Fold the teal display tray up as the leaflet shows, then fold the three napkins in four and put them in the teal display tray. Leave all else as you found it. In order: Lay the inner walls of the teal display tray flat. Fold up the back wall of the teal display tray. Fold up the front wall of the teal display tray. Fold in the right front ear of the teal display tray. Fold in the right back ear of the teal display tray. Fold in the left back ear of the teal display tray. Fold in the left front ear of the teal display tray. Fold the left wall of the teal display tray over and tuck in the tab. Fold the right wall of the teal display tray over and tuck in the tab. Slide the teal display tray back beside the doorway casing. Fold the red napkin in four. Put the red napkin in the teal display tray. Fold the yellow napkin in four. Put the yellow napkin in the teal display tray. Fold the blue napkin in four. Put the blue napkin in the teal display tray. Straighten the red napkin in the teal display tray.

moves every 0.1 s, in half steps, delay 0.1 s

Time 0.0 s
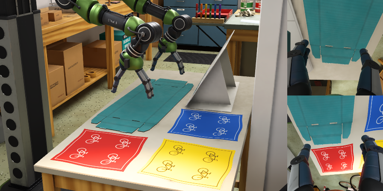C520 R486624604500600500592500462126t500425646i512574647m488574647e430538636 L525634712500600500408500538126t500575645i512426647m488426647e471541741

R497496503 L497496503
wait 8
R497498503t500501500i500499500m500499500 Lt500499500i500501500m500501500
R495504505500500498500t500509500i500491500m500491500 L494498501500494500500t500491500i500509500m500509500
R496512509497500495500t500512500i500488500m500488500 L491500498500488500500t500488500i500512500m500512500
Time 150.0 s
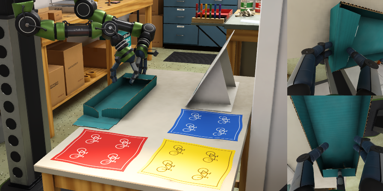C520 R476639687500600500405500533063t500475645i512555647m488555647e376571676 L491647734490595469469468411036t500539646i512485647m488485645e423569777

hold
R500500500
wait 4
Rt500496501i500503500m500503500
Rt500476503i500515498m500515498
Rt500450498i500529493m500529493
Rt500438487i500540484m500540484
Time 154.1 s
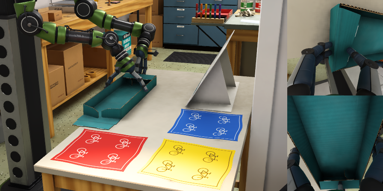C520 R476650687500600500405500533126t500404632i512594634m488593634e378571677 L491647734490595470468468411036t500539646i512485647m488486645e423569777

Rm500496503 L498504502500498500500
L499500504498500500500
L499494504496500503500
L499490504494500503500t500488499i500501499m500499502
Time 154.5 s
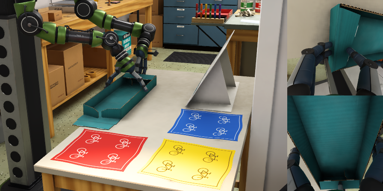C520 R476650687500600500405500533126t500405632i512594634m488594634e378571677 L491647734489594468469466411033t500536646i512485647m488486645e423569777

L498490502494500503500t500490499m500499503
Li500500498m500500503
L498496500498500500500m500500501
Lm500501499
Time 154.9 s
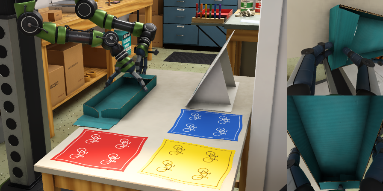C520 R476650687500600500405500533126t500405632i512594634m488594634e378571677 L491645735488593465470463412025t500528646i512486646m488485648e423569777

Li500500501m500501498
Lm500502497
Lm500502496
hold
L500502500502500500500m500501499
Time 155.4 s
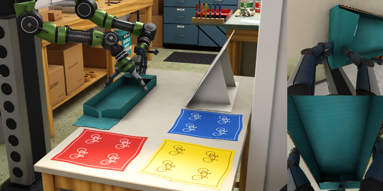C520 R476650687500600500405500533126t500405632i512594634m488594634e378571677 L491645735488593464470462412024t500527645i512485646m488486645e423569777

L500506500504500499500m500499502
L500510500506500497500m500499504
Rt500503502i500496502m500495503 L502512498509500496500m500499502
L501514496511500496500
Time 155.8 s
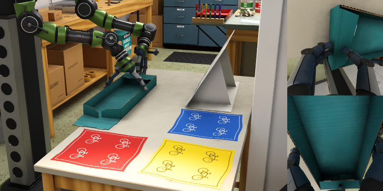C520 R476650687500600500405500533126t500405632i512594634m488593634e378571677 L492646735488593466469464412024t500527645i512486646m488485647e423569777

L501514496513500496500
L499514496515500493500t500498500
L499512496517500493500
L499512496519500493500
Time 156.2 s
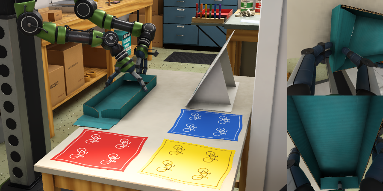C520 R476650687500600500405500533126t500404632i512593634m488593634e378571677 L492648734491596474468473409023t500526645i512486646m488485647e422569777

L499514496519498493500
L499516496519498493500
L497518496519498493500
L498520498517500495500m500501500
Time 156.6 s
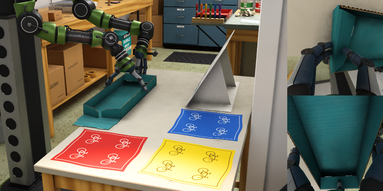C520 R476650687500600500405500533126t500404632i512593634m488593635e378571677 L492648734495598483468483407024t500526645i512485647m488485647e420570776

L498520500515500495500
Lm500502500
hold
Li500502501m500503500
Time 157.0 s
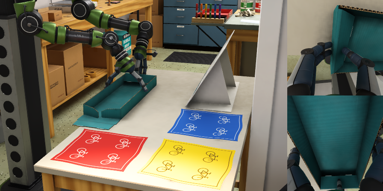C520 R476650687500600500405500533126t500404632i512593634m488593635e378571677 L492648733497599488467488406024t500526644i512485647m488485647e420570776

hold
hold
Lt500493501i500500499m500500499
Lt500485501i500500497
Lm500499498
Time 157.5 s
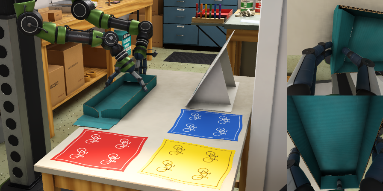C520 R476650687500600500405500533126t500404632i512593634m488593635e378571677 L492648734497599488467488406023t500526645i512485648m488486647e420570776

L498516502i500501496m500500498
Lt500492500i500502499m500501499
Lt500492499i500502500m500502500
Lt500490500i500503503m500504502
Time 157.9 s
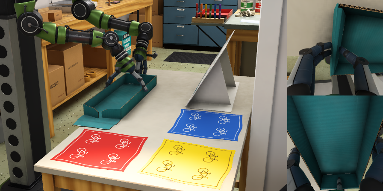C520 R476650687500600500405500533126t500405632i512593634m488593634e378571677 L492650733496599489468489406015t500516647i512484645m488484645e420570775

hold
Ri500498502
Lt500490498i500502499m500502498
Lt500489499i500503498m500503497
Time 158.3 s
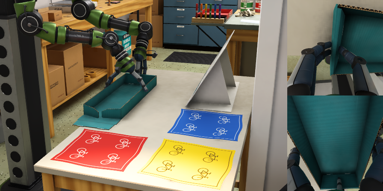C520 R476650687500600500405500533126t500405632i512593634m488593634e378571677 L492649733497599489467489406014t500515649i512484648m488484647e420570775

Ri500497502 Lt500488498i500504496m500503496
Li500505496m500506496
Lt500483493i500505499m500504499
L501506506506500499500t500472485i500514495m500513496
L503502506510500498500t500462477i500523491m500522492
Lt500461475i500527488m500526489
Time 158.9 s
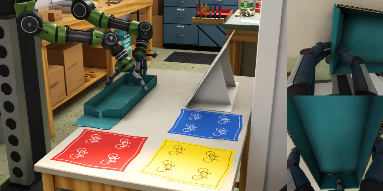C520 R476650687500600500405500533126t500405632i512593634m488593634e378571677 L492649733497599490467490406012t500512649i512483647m488483646e420570775

Lm500526488
hold
L499502504502500498500
hold
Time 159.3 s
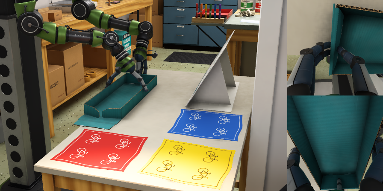C520 R477650687500600500405500533126t500405632i512593634m488593635e378571677 L492649733497600493467492406011t500511648i512483646m488483646e420570775

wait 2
Lt500480491i500515495m500514495
Lt500501500i500501500m500501500
Lt500501500i500499500m500499500
Lt500502500i500497500m500497500
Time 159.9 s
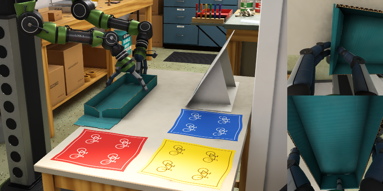C520 R477650687500600500405500533126t500405632i512593634m488592635e378571677 L492649734498600493467492406014t500514649i512483647m488483647e419570775

Lt500502499i500496500m500496500
Lt500509498i500492500m500492500
Lt500511497
Lt500509496i500497500m500497500
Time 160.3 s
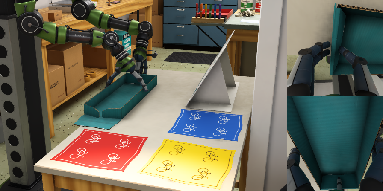C520 R477650687500600500405500533126t500405632i512593634m488592635e378571677 L492650734498600493467493406022t500518648i512479647m488479647e419570775

Lt500505497i500502500m500502500
Lm500504500
Lt500499499i500503500m500503500
Lt500498500
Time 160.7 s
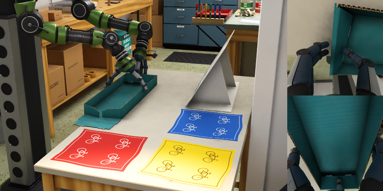C520 R477650687500600500405500533126t500405632i512593634m488592635e378571677 L492650734498600493467493406033t500528644i512477647m488477647e419570775

Lt500497500
Lt500496501
Lt500496501
Lt500496501
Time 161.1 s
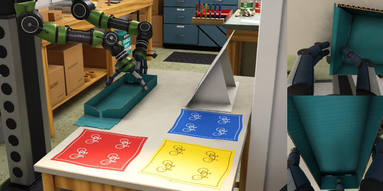C520 R476650687500600500405500533126t500405632i512593634m488592635e378571677 L492650734498600493467493406030t500526645i512478647m488478647e419570775

Lt500496500
Lt500495500
hold
L498502500504500499500
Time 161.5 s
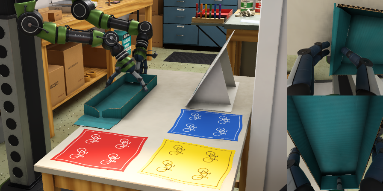C520 R476650687500600500405500533126t500405632i512593634m488592635e378571677 L492650734498600493467493406028t500524646i512478647m488478647e419570775

L498506498506500499500t500496499
L497510496509500496500t500496499
L499512494509500496500t500496499
L499514494511500496500
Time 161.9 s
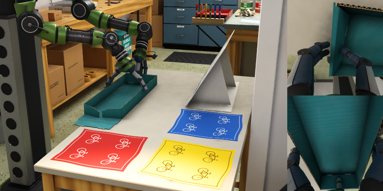C520 R476650687500600500405500533126t500405632i512593634m488592635e378571677 L492651733499600497467497406026t500521645i512478647m488478647e420570775

L499512494509500496500
L497510496509500496500t500499500
L498506498
Lt500500501
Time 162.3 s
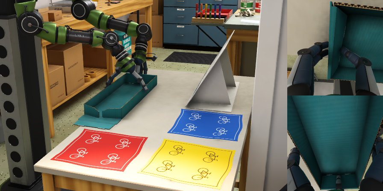C520 R476650687500600500405500533126t500405632i512593634m488592635e378571677 L492653733501600502467503406025t500520645i512478647m488478647e420570774

Lt500501500
Lt500501500
hold
hold
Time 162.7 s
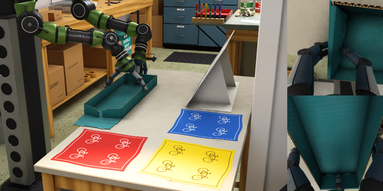C520 R476650687500600500405500533126t500405632i512593634m488592635e378571677 L492653733501600503467503406026t500522645i512478647m488478647e420570774

hold
Lt500501500i500505500m500505500
hold
Li500505500m500505500
